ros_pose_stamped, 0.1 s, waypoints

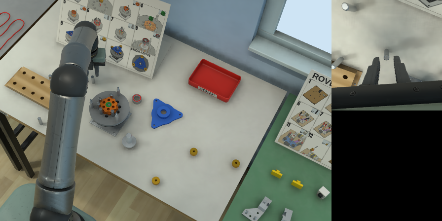R 575 256 887, 0 0 -100, 50 -87 0, 26. Base. Camera -184 -446 2303, 46 24 -86, 51 -86 3
pose: {position: {x: 0.5751, y: 0.2556, z: 0.8865}, orientation: {x: -0.966, y: -0.260, z: 0.000, w: 0.002}}
gripper: {position: 0.0256}
base: {forward: 0.0000, left: 0.0000, turn_left: 0.000}

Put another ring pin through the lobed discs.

pose: {position: {x: 0.5762, y: 0.2555, z: 0.8650}, orientation: {x: -0.966, y: -0.260, z: 0.000, w: 0.002}}
base: {forward: -0.0002, left: -0.0004, turn_left: 0.000}
